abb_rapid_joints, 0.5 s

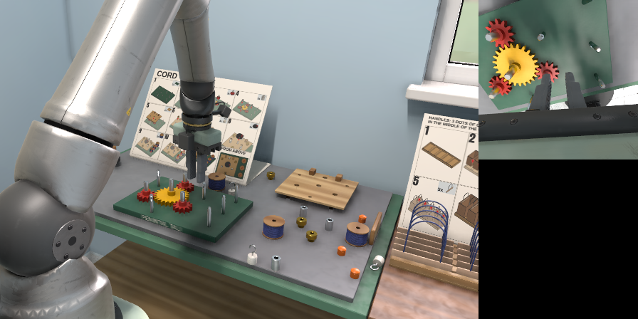R joints 6 33 22 105 -16 45 36, 536 95 121, 0 0 -100, -20 -98 0, 20. Torso joints 480. Base. Camera -250 -387 539, 84 40 -38, 44 -89 5
MoveAbsJ [6.5,32.7,22.2,105.0,-16.4,45.5,35.8], vmax, fine, tool0;
g_MoveTo 19.6;
Set_torso [479.7];
Set_base [0.0,0.0,0.0];

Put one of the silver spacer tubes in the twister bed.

MoveAbsJ [17.6,39.6,23.2,92.8,-18.6,51.8,18.7], vmax, fine, tool0;
g_MoveTo 35.6;
Set_torso [480.7];
Set_base [-0.1,0.0,0.0];
